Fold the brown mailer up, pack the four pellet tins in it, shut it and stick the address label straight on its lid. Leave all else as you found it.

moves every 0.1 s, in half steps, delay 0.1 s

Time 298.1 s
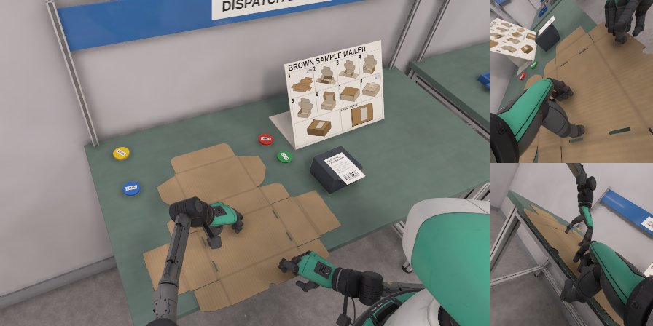C548 R547740362456587524424450542024t516519606i516575608m506544574r490540566l479539559e671701339 L501734389500600501419500441070t515496624i521411625m505412625r488410622l474412609e479676295

Li500499500
Lt500499500m499497501
hold
R494500510
R488502523 Li500498500m499496501
R485502531 L496514499
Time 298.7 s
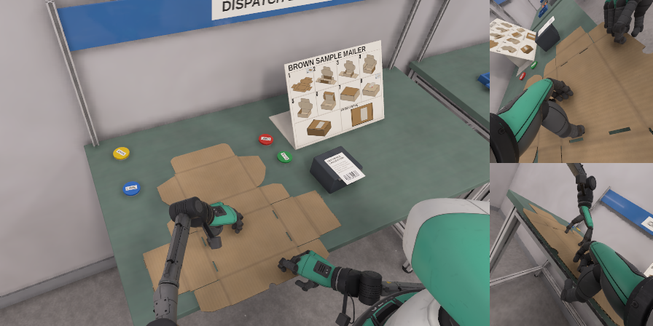C548 R546740364456587524424450542024t516519606i516575608m506544574r490540566l479539559e670701341 L501734389500600501419500441070t515496624i521411625m504412625r488410622l474412609e479676295

R485500533 Lm498496501
R488496525 L498512499
R493490512499502497500
R498482506498504495500 Li501499500
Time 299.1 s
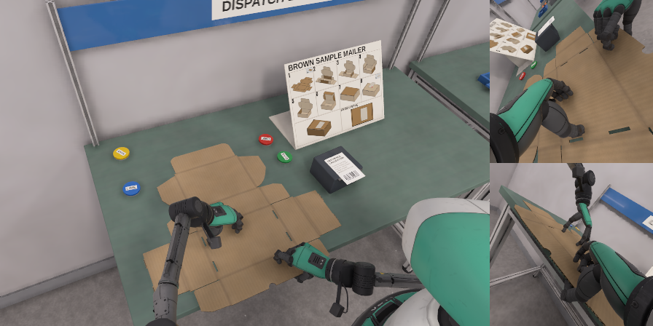C548 R543739369457587523424451543025t517519606i516575608m506544574r490540566l479539559e668702344 L501734389500600500419500441070t515496624i521411625m504411625r488410622l474412609e479676295

R499474504498506495500e493498519
R498472506496506494500 L498510499m499496502
R497472507495506491500 Lt501499500
R496472511495506491500
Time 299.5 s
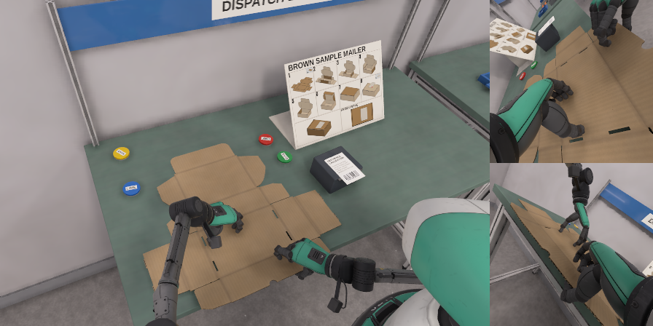C548 R544734370462590523424456547025t517518607i516575608m506544574r490540566l479539559e666701348 L501734389500600500419500441070t515496624i522410625m503411625r488410622l474412609e479675295

R493472512497506492500
R492474514496506494500t500502499 Li500501500
R491476516495506491500 L499514497i499501500m500495500
R490476520495508491500t500503498
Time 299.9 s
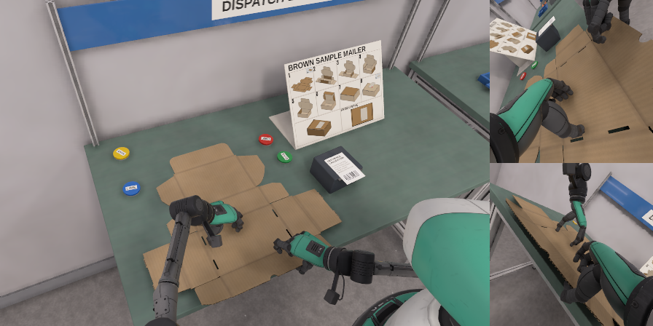C548 R543730372468592522424461552026t517518607i516575608m506544574r490540566l479539559e663702351 L501733390499600500419500441071t515495624i521410625m503410626r488410622l474412609e479675295

R487476521495506491500t500503498 L497516497t501500501m501497500
R487478523494506493500 L498516495m501502500l499497499
R486480525494506493500 L498514495i501502501m501504500
R485482526494508493500t499503498 L498514495t501498500m500499499
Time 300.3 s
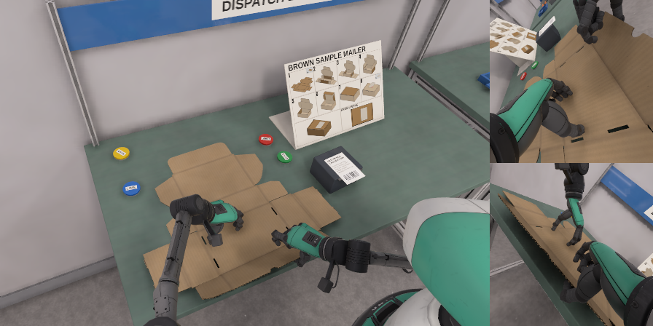C548 R542726376473594519424467556025t518518607i516575608m506544574r490540566l479539559e657704354 L501732390499600500420499441071t515495625i520409625m504408626r488410622l473411609e479675296

R484484528497508492500 Lt501494500i501504500m500499499
R484486528497506492500 L498514495t501488499i501507500m500500499
R484490528494506493500 Lt501484499i501510500m500503500
R484492528494506493500 Lt502487499i501509500
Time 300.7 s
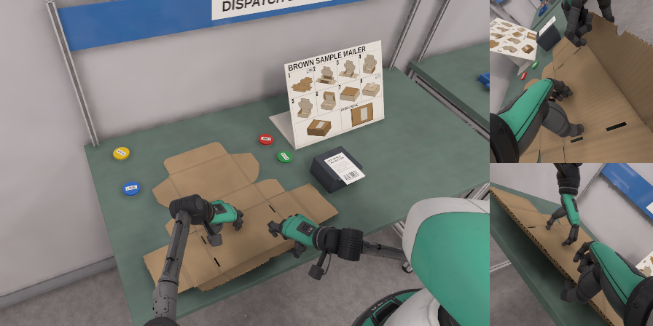C548 R539724380479596517425472561024t517519606i516575608m506544574r490540566l479539559e651705357 L501732390499600500420500441065t514490624i519412625m504409625r488410622l473411609e478675295

R484494528494508493500t500502499 Lt502495500i501505500m500504500
R484496530494508493500t501502499 L500512494t501502501i501501501
R484500530494506493500 Lt501505501
R486502529494506493500t502502498 L500512496t501506500i502498500
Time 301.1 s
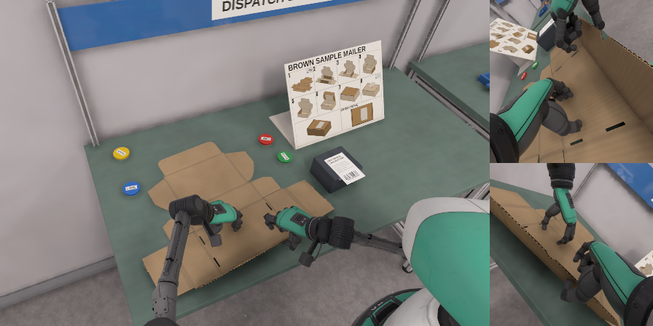C548 R537724386484598514427479565024t517519606i516575608m506544574r490540566l479539559e645706359 L501733390500600500420500440058t514486625i519415626m504412625r488410622l473411609e478675295

R486504529494508493500 Lt501506500i502497500m500499500
R488504523496506494500 Lt501509500i502495500
Rt501501499 Lt501508500i502496500m500498500
L501510496i502496500
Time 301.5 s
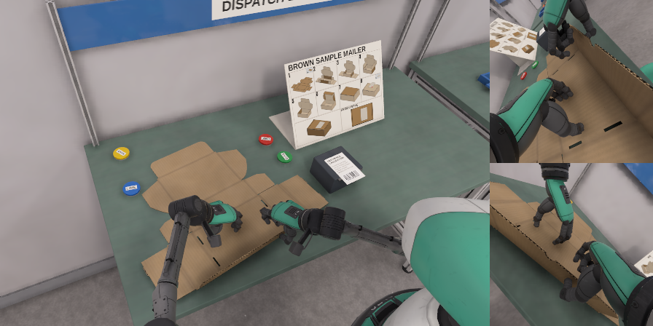C548 R536725390488599511429483568023t519520605i516575608m506544574r490540566l479539559e641706361 L500733390500600500420500440068t515495625i520412625m504411625r488410622l473411609e478675295

Rt501500500 L501510496t500501500i503496500
Rt501500500
Rt501500500
L501510498
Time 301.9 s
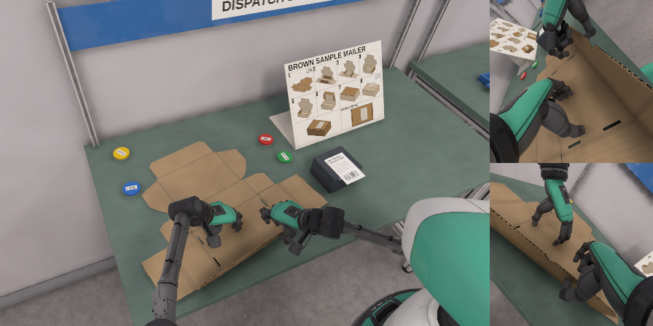C548 R535725389488599512429483568024t520519606i516575608m506544574r490540566l479539559e641706361 L500733389500600500420500440071t515496624i521410625m504411625r488410622l473410609e478675295

hold
L501510498
Li501500500
L499510497t500499500i500501500
L499514497
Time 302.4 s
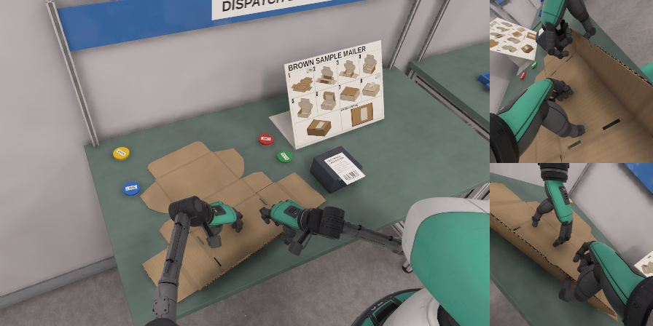C548 R536725389488599512429483568025t520519606i516575608m506544574r490540566l479539559e641706361 L501734390500600500420500441072t515496624i522408625m504411625r488410622l473410609e479675295

L500518496i500502500
L500520496m501500501
Rt499501499 L500522496i500502500
L500524496i499503500
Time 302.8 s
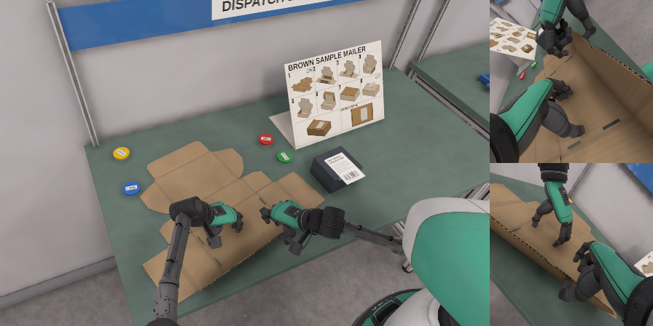C548 R536725389488599512429483568025t520519606i516575608m506544574r490540566l479539559e641706361 L501734390500600501420500440072t515497624i522409625m503411625r488410622l473410609e479676295

hold
L498526495t500498500
Lm501499502
Lt500497500
Li499503500m502498502
Lt500496500
L498528495
Lm501498502
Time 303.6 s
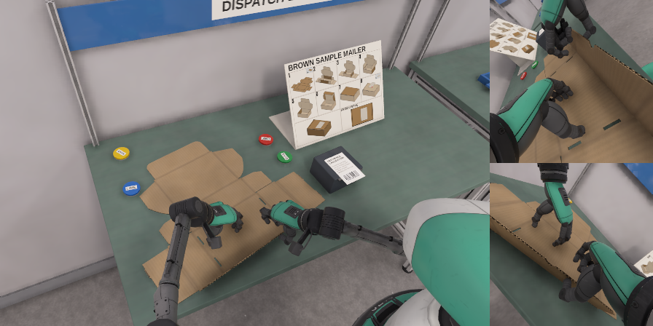C548 R536725389487598512429483568025t520519606i516575608m506544574r490540566l479539559e641706361 L501734390500600502420501440071t516497624i521412625m504411625r488410622l473410609e479676295

Lt499496501
R493500506 Lt499495501i500500501
R488500508499502497500t500500499 Lm501497502
R484498513497504497500 Lt498495501i500499500
R484496519 Lm500497502
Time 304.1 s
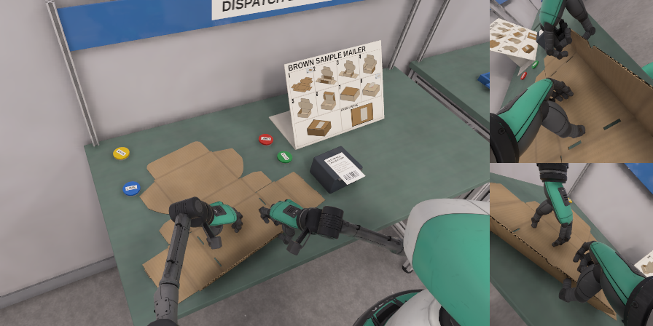C548 R534724390489599512430484569025t520519606i516575608m506544574r490540566l479539559e638706361 L501734390500600502420501440070t516496624i521412626m504411625r488410622l473410609e479676295

R485496522496502499500 Li500498500
R484498524497502497500 Lt498495500i500499500
R483500526497502497500t500501499
R483502526497500497500 L498528495
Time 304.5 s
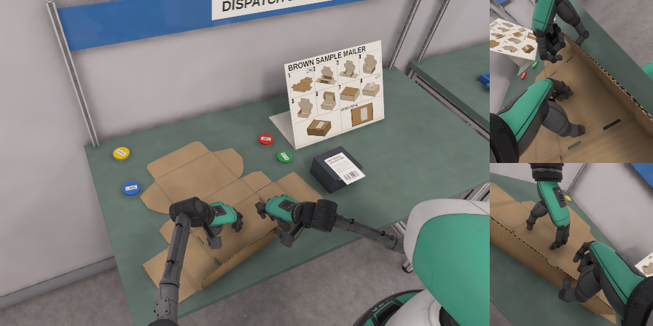C548 R532724394490599510430486570025t520519606i516575608m506544574r490540566l479539559e634706363 L501734390500600502420501440071t515496625i521411626m504411625r488410622l473410609e479676295

R484504524497500497500 Lm501496501
R486506525497502497500 L500528496t498495500
R486506525497502497500
R486508525497502497500
